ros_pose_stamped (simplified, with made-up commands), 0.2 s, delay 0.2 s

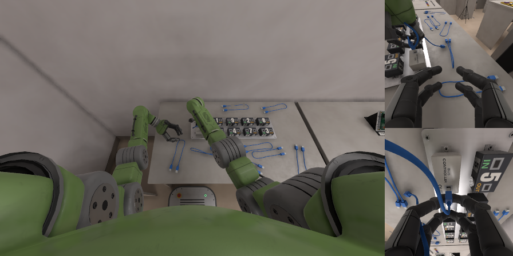R 534 -108 89, 1 -36 -93, 100 0 1, 6, tips 18 -11 145, 18 11 145, -18 5 147, -18 -4 147. L 456 92 113, -29 -77 -57, -94 35 1, 27, tips 18 22 147, 18 -21 147, -18 -21 147, -18 21 147. Base. Head 0 60. Camera 101 1 847, 49 0 -87, 0 -100 0
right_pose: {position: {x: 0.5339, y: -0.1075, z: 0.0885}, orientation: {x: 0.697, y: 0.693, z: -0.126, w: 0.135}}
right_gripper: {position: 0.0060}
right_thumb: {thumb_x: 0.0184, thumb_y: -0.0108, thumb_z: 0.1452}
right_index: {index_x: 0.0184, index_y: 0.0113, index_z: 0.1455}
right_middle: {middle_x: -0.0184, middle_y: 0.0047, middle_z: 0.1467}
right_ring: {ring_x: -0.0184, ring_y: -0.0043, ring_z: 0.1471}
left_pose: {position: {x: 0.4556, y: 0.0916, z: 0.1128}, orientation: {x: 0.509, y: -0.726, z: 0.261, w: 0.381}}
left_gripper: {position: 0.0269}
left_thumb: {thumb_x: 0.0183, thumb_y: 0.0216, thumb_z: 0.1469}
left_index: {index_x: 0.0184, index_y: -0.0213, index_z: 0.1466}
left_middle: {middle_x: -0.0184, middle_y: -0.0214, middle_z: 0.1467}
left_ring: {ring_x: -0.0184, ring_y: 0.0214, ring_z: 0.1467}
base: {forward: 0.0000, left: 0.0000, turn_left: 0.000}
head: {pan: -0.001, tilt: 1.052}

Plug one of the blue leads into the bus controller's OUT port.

right_pose: {position: {x: 0.5337, y: -0.1091, z: 0.0801}, orientation: {x: 0.696, y: 0.695, z: -0.123, w: 0.136}}
right_gripper: {position: 0.0000}
right_thumb: {thumb_x: 0.0184, thumb_y: 0.0179, thumb_z: 0.1271}
right_index: {index_x: 0.0184, index_y: -0.0292, index_z: 0.1168}
right_middle: {middle_x: -0.0184, middle_y: -0.0376, middle_z: 0.1124}
right_ring: {ring_x: -0.0184, ring_y: 0.0391, ring_z: 0.1116}
left_pose: {position: {x: 0.4555, y: 0.0915, z: 0.1129}, orientation: {x: 0.510, y: -0.726, z: 0.260, w: 0.381}}
left_gripper: {position: 0.0271}
left_thumb: {thumb_x: 0.0183, thumb_y: 0.0209, thumb_z: 0.1469}
left_index: {index_x: 0.0184, index_y: -0.0214, index_z: 0.1465}
left_middle: {middle_x: -0.0184, middle_y: -0.0215, middle_z: 0.1467}
left_ring: {ring_x: -0.0184, ring_y: 0.0215, ring_z: 0.1467}
base: {forward: 0.0001, left: 0.0001, turn_left: 0.000}
head: {pan: -0.003, tilt: 1.053}
